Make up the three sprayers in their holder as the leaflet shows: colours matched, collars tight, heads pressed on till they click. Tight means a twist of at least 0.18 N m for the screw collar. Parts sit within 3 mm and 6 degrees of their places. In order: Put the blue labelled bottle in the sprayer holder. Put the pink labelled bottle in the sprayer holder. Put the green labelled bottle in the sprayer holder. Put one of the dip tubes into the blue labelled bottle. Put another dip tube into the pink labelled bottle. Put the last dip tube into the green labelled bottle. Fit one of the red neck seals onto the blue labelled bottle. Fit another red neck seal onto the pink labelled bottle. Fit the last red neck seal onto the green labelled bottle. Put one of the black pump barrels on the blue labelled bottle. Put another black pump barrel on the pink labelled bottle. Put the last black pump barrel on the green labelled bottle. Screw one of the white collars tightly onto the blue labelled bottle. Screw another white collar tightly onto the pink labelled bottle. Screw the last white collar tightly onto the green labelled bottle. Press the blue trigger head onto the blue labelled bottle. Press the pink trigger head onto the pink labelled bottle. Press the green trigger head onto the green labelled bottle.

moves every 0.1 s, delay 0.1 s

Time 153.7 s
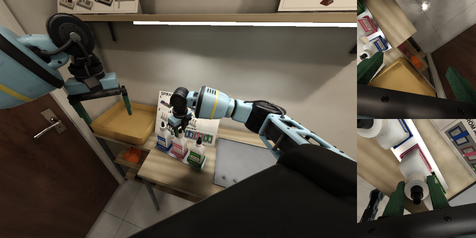C540 R500619359500600500581500558036e572567330 L443563325500600500407500463110e395536271

R500500500500553500500
R500500500500553500500
R501500501500554500500
R501500500500554500500e500503500
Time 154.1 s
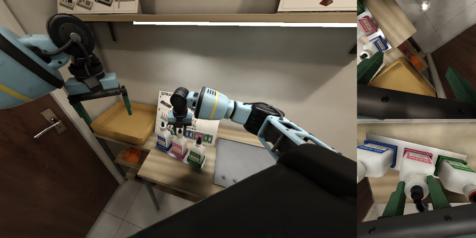C540 R500619359500600499596500471036e571571329 L443563325500600500407500463110e395536271

R500500500501553500500
R501500500501554499500
R501500500500554500500
R501500500500554500500
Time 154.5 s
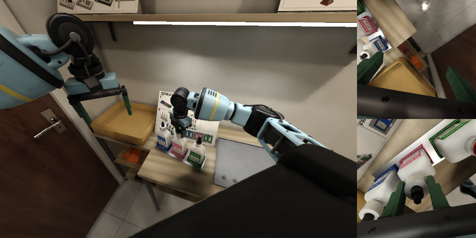C540 R501619358500600500544500410036e572573329 L443563325500600500407500463110e396536271

R501500500500554499500e500504499
R501500500500554499500
R501500499501554500500
R501500499501554500500
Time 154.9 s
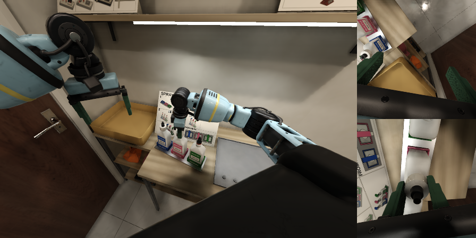C540 R501619358500600499475499403036e571574328 L443563325500600500407500463110e396536271

R500501499500553499500
R500501500500554499500
R500501499500554499500e497505498
R500500500500553500500
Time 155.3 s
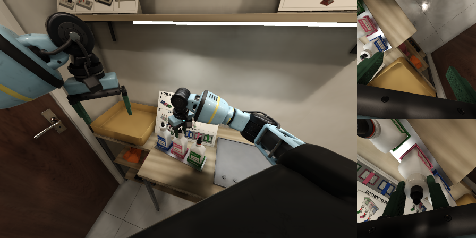C540 R501619358500600500412500452036e571578327 L443563325500600500407500463110e396536271

R499500500500554500500
R499500500500554499500
R499500500500554499500
R499500500500554500500
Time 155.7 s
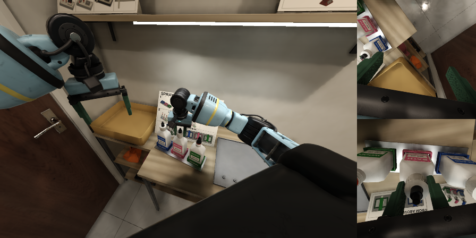C540 R500619358500600500405500532036e569582326 L443563325500600500407500463110e395536271

R499500501500554500500e495507497
R500500501500553500500
R500500501500552500500
R500501501500543500500e500500500
